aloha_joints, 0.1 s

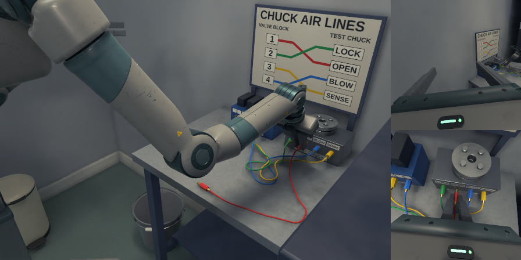R joints 24 19 4 76 22 -70 -9, 734 -438 58, 53 1 -85, 1 -100 0, 14. L joints -4 26 20 123 -102 50 -38, 589 321 365, 84 -54 -7, -54 -84 -2, 128. Torso joints 902. Base. Camera -135 -795 629, 62 61 -50, 69 -72 -2
[-0.062, 0.457, 0.346, 2.154, -1.780, 0.870, -0.655, 1.00, 0.417, 0.339, 0.063, 1.329, 0.378, -1.222, -0.159, 0.11, 0.902, 0.000, 0.000, 0.000]

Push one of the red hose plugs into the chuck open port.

[-0.062, 0.457, 0.347, 2.155, -1.779, 0.870, -0.655, 1.00, 0.428, 0.337, 0.060, 1.312, 0.375, -1.216, -0.161, 0.00, 0.902, 0.000, 0.000, 0.000]
